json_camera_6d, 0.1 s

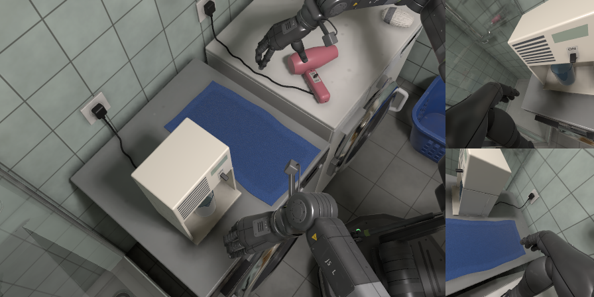R 161 -233 1099, 9 44 89, -99 11 4, 96, tips 15 -12 123, 21 106 124, 4 106 125, -13 107 122, -28 104 102. L 75 198 929, 9 44 89, 99 -11 -4, 96, tips 15 12 123, 21 -106 124, 4 -106 125, -13 -107 122, -28 -104 102. Camera 2001, -9 -44 -89
{"right": {"position": [0.161, -0.233, 1.099], "rotation": [0.082, 0.889, -0.450, -0.992, 0.114, 0.044], "gripper": 0.096, "thumb": [0.015, -0.012, 0.123], "index": [0.021, 0.106, 0.124], "middle": [0.004, 0.106, 0.125], "ring": [-0.013, 0.107, 0.122], "little": [-0.028, 0.104, 0.102]}, "left": {"position": [0.075, 0.198, 0.929], "rotation": [-0.082, -0.889, 0.450, 0.992, -0.114, -0.045], "gripper": 0.096, "thumb": [0.015, 0.012, 0.123], "index": [0.021, -0.106, 0.124], "middle": [0.004, -0.106, 0.125], "ring": [-0.013, -0.107, 0.122], "little": [-0.028, -0.104, 0.102]}}

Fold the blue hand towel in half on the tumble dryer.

{"right": {"position": [0.164, -0.228, 1.100], "rotation": [0.073, 0.890, -0.451, -0.993, 0.107, 0.049], "gripper": 0.096, "thumb": [0.015, -0.007, 0.124], "index": [0.021, 0.101, 0.125], "middle": [0.004, 0.101, 0.125], "ring": [-0.013, 0.102, 0.122], "little": [-0.028, 0.101, 0.104]}, "left": {"position": [0.077, 0.195, 0.933], "rotation": [-0.047, -0.894, 0.446, 0.995, -0.080, -0.054], "gripper": 0.096, "thumb": [0.015, 0.007, 0.124], "index": [0.021, -0.101, 0.125], "middle": [0.004, -0.101, 0.125], "ring": [-0.013, -0.102, 0.122], "little": [-0.028, -0.101, 0.104]}}
